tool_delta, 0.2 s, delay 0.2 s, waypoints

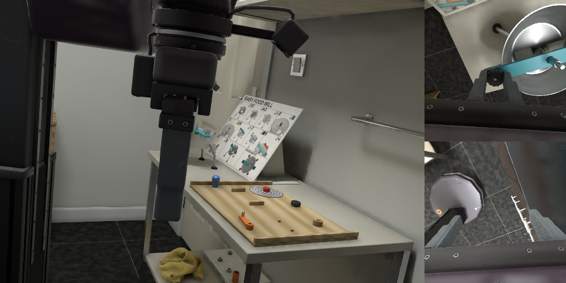R -22 110 357, 0 100 0, 3 0 -100, 110. L -63 215 1523, 0 100 -1, 1 -1 -100, 25. Base. Camera 360, 2 18 98, 99 -13 0

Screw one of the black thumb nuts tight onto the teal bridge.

R501500500500500500500 L499500499500499501511 B500500500
